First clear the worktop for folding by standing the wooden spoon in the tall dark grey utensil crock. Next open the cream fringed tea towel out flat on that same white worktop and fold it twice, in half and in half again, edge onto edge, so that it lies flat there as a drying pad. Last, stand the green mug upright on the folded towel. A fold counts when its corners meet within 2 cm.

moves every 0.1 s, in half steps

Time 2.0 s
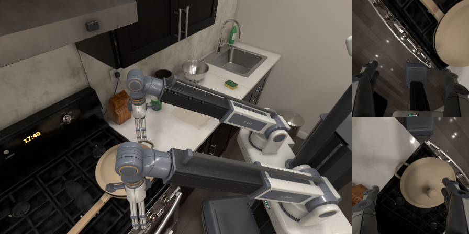C544 R468663398500600500511500401126t500425646i512574647m488574647e491613402 L476664315500600500490501600126t500575645i512426647m488426647e500613317

R503498500 L503498500
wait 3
L502496501
hold
R502496501
hold
hold
R505498504t500501500i500499500m500499500
R517504523500504500500t500509500i500491500m500491500
R532512547500508500500t500512500i500488500m500488500
R546520571500510500500t500511500i500489500m500489500
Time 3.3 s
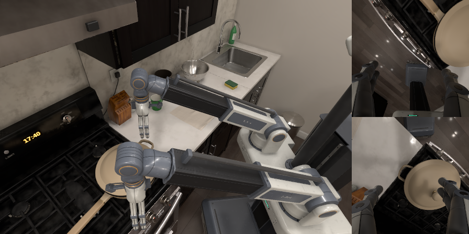C544 R472665405500600500507500400111t500435646i512564647m488564647e494614406 L476664315500600500490501600126t500575645i512426647m488426647e500613317

R555524586500512500500t500508499i500490499m500490499
R561528595500514500500t500507500i500489500m500489500
R562528596500514500500t500506500i500489500m500489500
R562528596500514500500t500506500i500488500m500488500
R562526596501516498500t500507500i500489497m500489497
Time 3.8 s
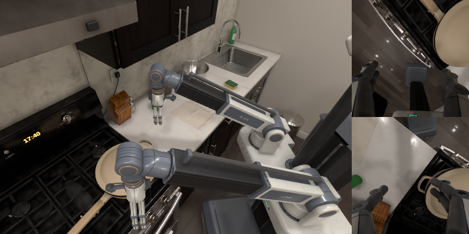C544 R487673429499600499495499400086t500445646i512548647m488548647e509622426 L476664315500600500490500600126t500575645i512426647m488426647e500613317

R562526596501516498500t500508499i500489492m500489492
R561528595501514498500t500508500i500488486m500488486
R561528595500514500500t500509498i500488487m500488487
R561528598502514501500t500509494i500489491m500489491
R562528596503514500500t500509490i500496496m500496496
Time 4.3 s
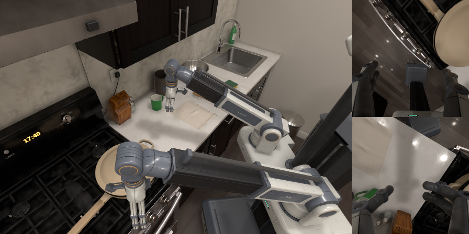C544 R502681455499600499482499402054t500458642i512529631m488529631e523629447 L476664316500600500490500600126t500575645i512426647m488426647e500613317

R562528596501514498500t500510487i500498499m500498499
R561528595500516500500t500511489i500498499m500498499
R561526595500514500500t500509493i500498500m500498500
R561528595501514498500t500505502i500495499m500495499
R561528595501514498500t500494505i500499500m500499500
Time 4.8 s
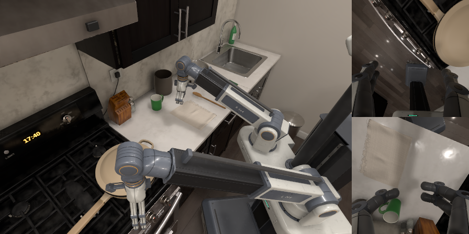C544 R517689480500600499469499405038t500471631i512526630m488526630e537636467 L476664316500600500490500600126t500575645i512426647m488426647e500613317

R562528596503516500500t500499499
R562528596503516500500
R561528595500514500500t500504496
R561526595500514500500
R561528595503514500500t500502500
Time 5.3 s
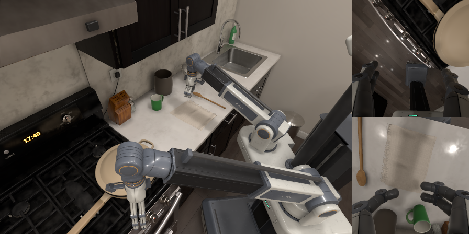C544 R532697505499600499457499410038t500471629i512526630m488526630e549642488 L476664316500600500490501600126t500575645i512426647m488426647e500613317

R562528593503514500500
R562528593500514500500
R561528595500514500500t500501500
R561528595501514498500
R561528595503514500500
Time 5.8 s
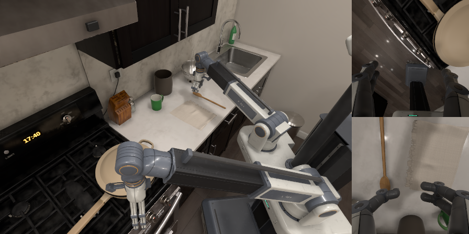C544 R547705530500600499446499416037t500472630i512526630m488526630e561649509 L476664316500600500490501600126t500575645i512426647m488426647e500613317

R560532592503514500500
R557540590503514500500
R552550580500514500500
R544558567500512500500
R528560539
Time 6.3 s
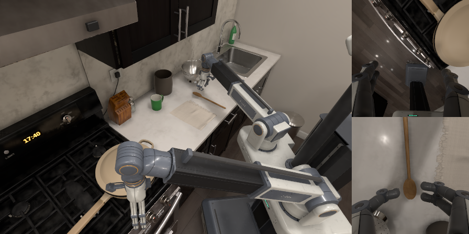C544 R560718551500600499436499423037t500472630i512526630m488526630e571659529 L477664316500600499490501600126t500575645i512426647m488426647e500613317

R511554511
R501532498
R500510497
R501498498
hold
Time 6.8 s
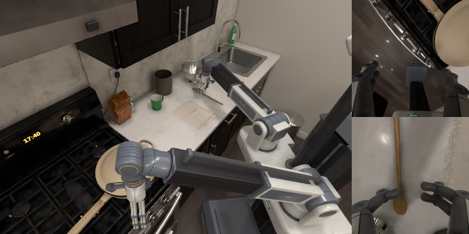C544 R560724552500600500436500423037t500472630i512526630m488526630e572665530 L476664316500600499490501600126t500575645i512426647m488426647e500613317

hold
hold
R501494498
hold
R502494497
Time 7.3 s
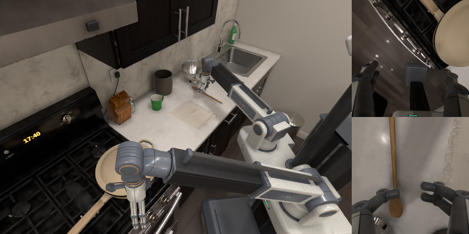C544 R560724552500600500436500423037t500472630i512526630m488526630e572665530 L477664316500600499490501600126t500575645i512426647m488426647e500613317

hold
hold
hold
R503500522500504500500
R506506548500508500500
R508518565500510500500
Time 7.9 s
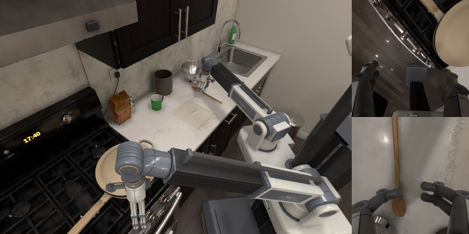C544 R561724556500600500435500424037t500472630i512526630m488526630e572665534 L476664316500600499490501600126t500575645i512426647m488426647e500613317

R508528565500510500500
R506538545
R503540520
R503524502
hold
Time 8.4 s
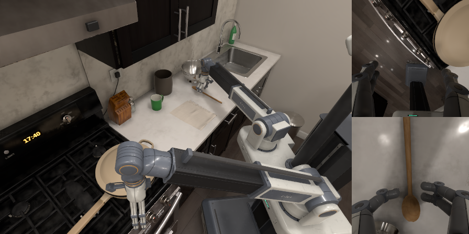C544 R561733566500600499431499427037t500472630i512526630m488526630e572673544 L476664316500600499490501600126t500575645i512426647m488426647e500613317

hold
R501498498
hold
hold
R501498498
R501502498
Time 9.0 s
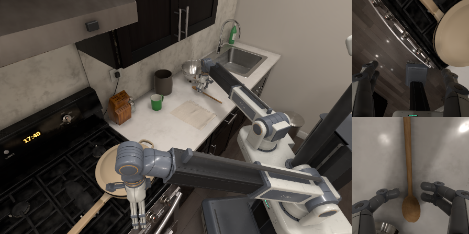C544 R562733566500600500431500427037t500472630i512526630m488526630e572673543 L477664316500600499490501600126t500575645i512426647m488426647e500613317

R501508498
R501510498
R501510498
R501508498
R501508498
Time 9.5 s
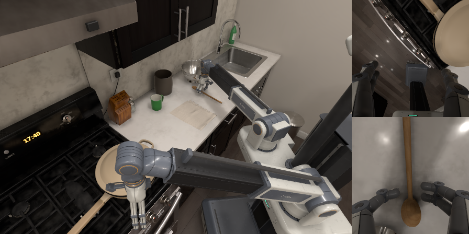C544 R561736566500600499431500427037t500472630i512526630m488526630e572675543 L477664316500600499490501600126t500575645i512426647m488426647e500613317

R501510498
R501510498
R503508500
R503508500
R501508498
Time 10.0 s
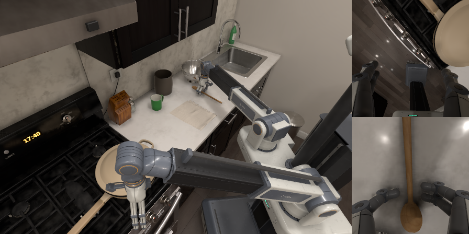C544 R562739566500600499431500427037t500472630i512526630m488526630e572678543 L477664316500600499490501600126t500575645i512426647m488426647e500613317

R501510498
R501496498
R501496498
hold
hold
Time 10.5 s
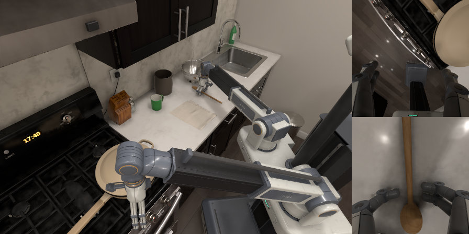C544 R562740566500600500431500427037t500472629i512527630m488527630e572678543 L477664316500600499490501600126t500575645i512426647m488426647e500613317

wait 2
Rt500504500i500496500m500496500
R501498498t500505500i500495500m500495500
hold
R501500498t500503500i500495500m500495500
Rt500502500i500495500m500495500
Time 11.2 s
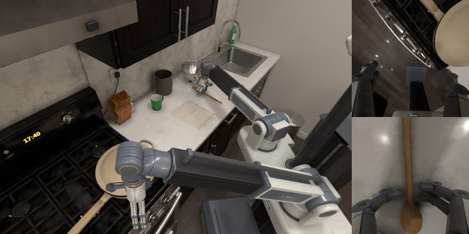C544 R562740566500600500431500427027t500477629i512522630m488522630e572678543 L477664316500600499490501600126t500575645i512426647m488426647e500613317

Rt500502500i500495500
Rt500503500i500495500m500495500
Rt500503500i500495500m500496500
Rt500504500i500495500m500496500
Rt500504500i500495500m500496500
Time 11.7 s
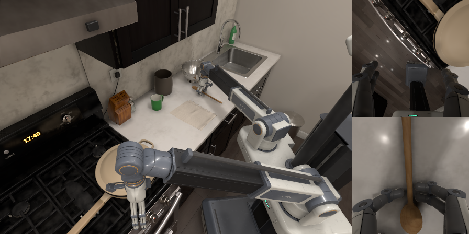C544 R562740566500600500431500427017t500480629i512514630m488515630e572678543 L477664316500600499490501600126t500575645i512426647m488426647e500613317

Rt500504500i500495500m500496500
R501500498t500504500i500495500m500496500
Rt500504500i500495500m500496500
Rt500501500i500500501m500496500
Rt500499500i500501500m500496500
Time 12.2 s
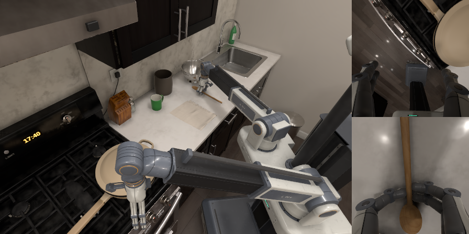C544 R561740566500600500431500427008t500485629i512510631m488510630e572678543 L477664316500600499490501600126t500575645i512426647m488426647e500613317

Rt500501500i500499500m500501500
Rt500503499i500498499m500499499
R503498500t500506498i500496498m500498499
Rt500507497i500494498m500496498
hold
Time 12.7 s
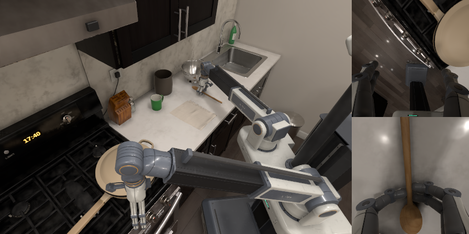C544 R562740566500600499431500427006t500486629i512510630m488510630e572678543 L476664316500600499490501600126t500575645i512426647m488426647e500613317

Rm500495498
Ri500494497
hold
R500496497
R494488485
R486476469
R479462456502500501500
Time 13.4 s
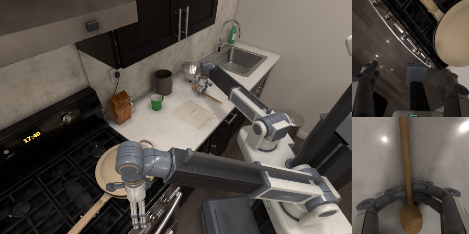C544 R560738563500600499431500427006t500486629i512509630m488509630e571677541 L476664316500600499490501600126t500575645i512426647m488426647e500613317

R473450454503502502500
R465438463508502506500
R457426477513502513500
R449414491520502520500
R445406503524502524500
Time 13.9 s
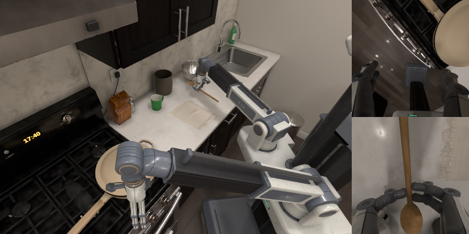C544 R550722556491599509430500429006t500486629i512509630m488509630e568664528 L476664316500600499490501600126t500575645i512426647m488426647e500613317

R443402509526502525500
R443402512526504525500
R441402510526504525500
R443402509528502526500
R443402509528502526500
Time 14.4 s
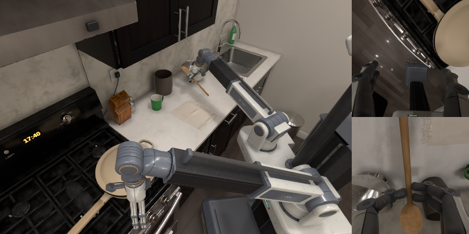C544 R534697559471590532428501431006t500486629i512509630m488509630e565647519 L476664316500600499490501600126t500575645i512426647m488426647e500613317

R443402509528502526500
R439404511528502526500
R437410512528502526500
R431420517528502526500
R428430521528502526500
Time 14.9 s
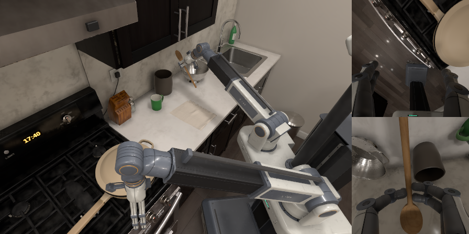C544 R517673562453571552426500432006t500486629i512509630m488509630e560637512 L476664316500600499490501600126t500575645i512426647m488426647e500613317

R424438522529500528500
R422440523530500526500
R422440523530500526500
R422440523530500526500
R422442523529498528500
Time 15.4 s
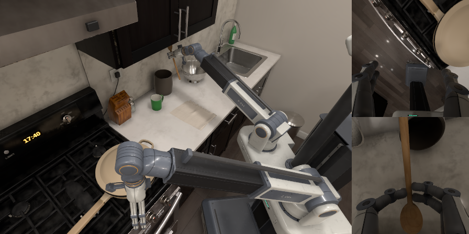C544 R496657569439544567426501433006t500486629i512509630m488509630e549638510 L476664316500600499490501600126t500575645i512426647m488426647e500613317

R423446524528498526500
R430474522527500524500
R443508519523500520500
R464548510513500513500
R489574504506500505500
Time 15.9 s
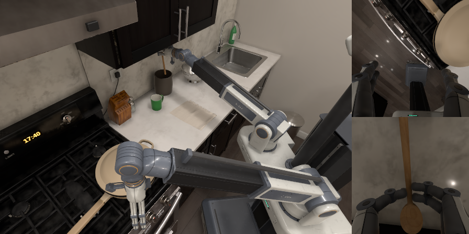C544 R479655574433518572426500432006t500486629i512509630m488509630e537648513 L476664316500600499490501600126t500575645i512426647m488426647e500613317

R503590500
R507592498
R504592498
R504588498
R504576498
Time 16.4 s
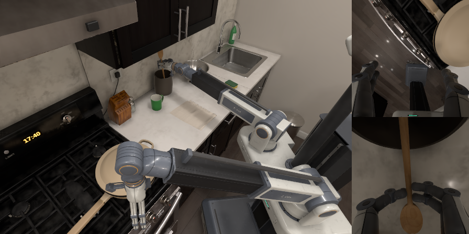C544 R479679574433517573426501432006t500486629i512509630m488509630e537670512 L476664316500600499490501600126t500575645i512426647m488426647e500613317

R504558498
R502532497
Rm500494497
hold
R503494500
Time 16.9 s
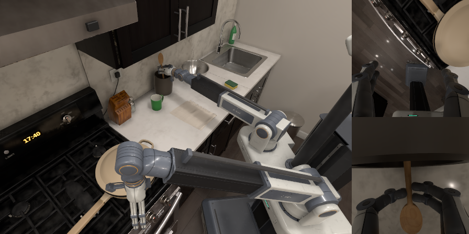C544 R479687574433517573426501432006t500486629i512509630m488509630e538677512 L476664316500600499490501600126t500575645i512426647m488426647e500613317

hold
R503496500
R503500500
R501506498
R501508498
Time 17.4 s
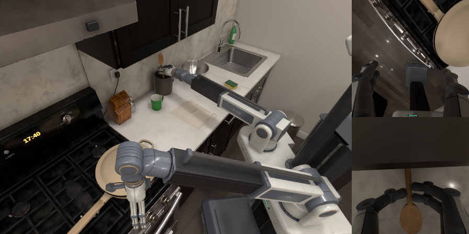C544 R479689574433517573426501432006t500486629i512509630m488509630e538677512 L476664316500600499490501600126t500575645i512426647m488426647e500613317

R502508497
R504508498
R503510500
R503510500
R501508498
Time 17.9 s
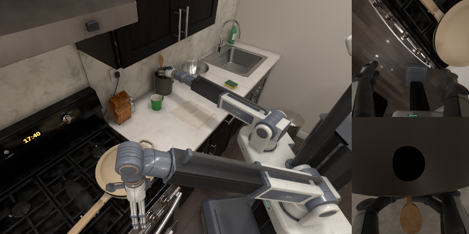C544 R479691574433517573426501432006t500486629i512509630m488509630e538680512 L476664316500600499490501600126t500575645i512426647m488426647e500613317

R501496498
hold
R503496500
hold
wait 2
Rt500504499i500496499m500496498
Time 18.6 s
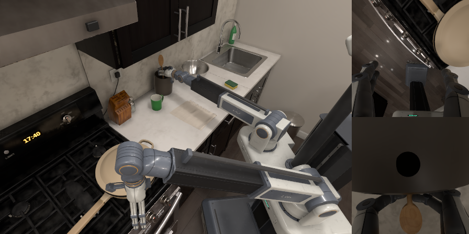C544 R479691574433517573426501432006t500486629i512509630m488509630e538680512 L476664316500600499490501600126t500575645i512426647m488426647e500613317

Rt500493506i500511509m500511508
Rt500460515i500540517m500539518
Rt500428505i500572509m500572510
Rt500427494i500578492m500579493
Rt500447483i500551487m500558482
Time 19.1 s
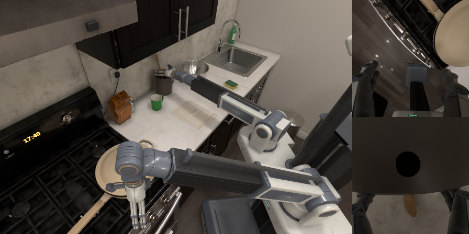C544 R479691574433517573426501432126t500416637i512582642m488583642e538680512 L476664316500600499490501600126t500575645i512426647m488426647e500613317

Rt500474486i500526487
Rt500489492i500514490m500512491
hold
Rt500498498
hold
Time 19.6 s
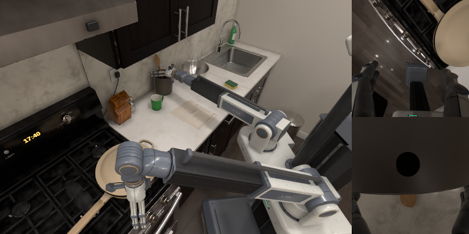C544 R479691574433517573426501432126t500398626i512602629m488602629e538680512 L476664316500600499490501600126t500575645i512426647m488426647e500613317

hold
R519486479
R537476458499500502500
R557470436494504501500
R565474426487510500500
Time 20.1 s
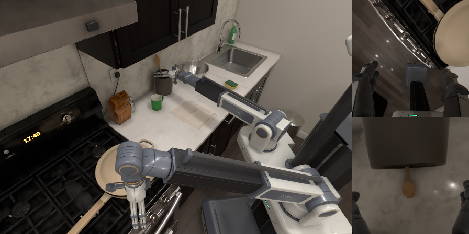C544 R487687565435519573425499434126t500398626i512602629m488602629e544676505 L476664316500600499490501600126t500575645i512426647m488426647e500613317

R562486427480516500500
R552500436474520500500
R542506449470524500500
R536512457470524500500
R533512457470524500500
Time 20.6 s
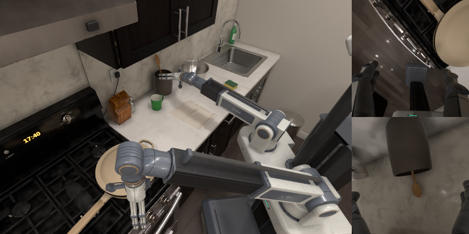C544 R499689551449537577414485451126t500398625i512602629m488602629e550669488 L476664316500600499490501600126t500575645i512426647m488426647e500613318

R535514459470524500500
R533514457470524500500
R532514459470524500500
R532514459468524498500
R533514460468524498500
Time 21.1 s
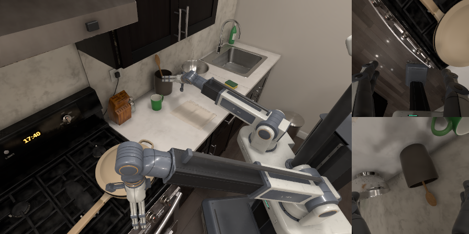C544 R508694540465558573406475476126t500398625i512602629m488602629e549662480 L476664316500600499490501600126t500575645i512426647m488426647e500613317

R533514460470522500500
R532514459470522500500
R533514460471524498500
R533514460468524498500
R533514460468522498500
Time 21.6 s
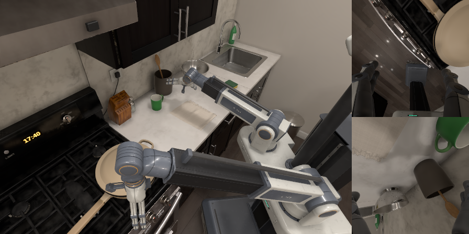C544 R517699529480577561404473502126t500398625i512602629m488602629e549657478 L476664316500600499490501600126t500575645i512426647m488426647e500613317

R533514460470522500500
R533516460470524500500
R535514461470524500500
R535514461468524498500
R533516460468522498500
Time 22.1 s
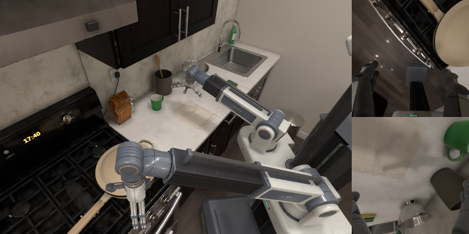C544 R526704519491591541407478529126t500398625i512602629m488602629e550654478 L476664316500600499490501600126t500575645i512426647m488426647e500613317

R532520462470522500500
R534522463470524500500
R534524466468524498500
R533526464470524500500
R531530466470522500500
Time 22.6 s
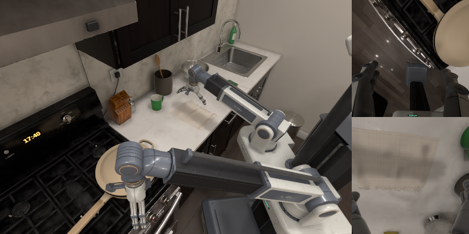C544 R534711509498599517415489552126t500398625i512602629m488602629e553655482 L476664316500600499490501600126t500575645i512426647m488426647e500613317

R530530468470522500500
R525526474476518499500
R520518480482514501500
R513508487
R506500495496502499500
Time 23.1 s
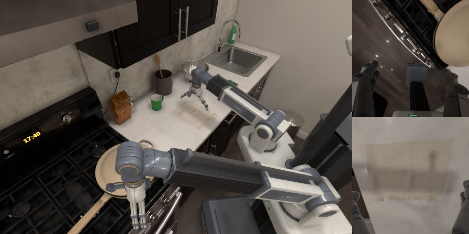C544 R539717503499600501422499563126t500398625i512602629m488602629e557659486 L476664316500600499490501600126t500575645i512426647m488426647e500613317

R501498498
hold
hold
hold
R502524497
R504552495
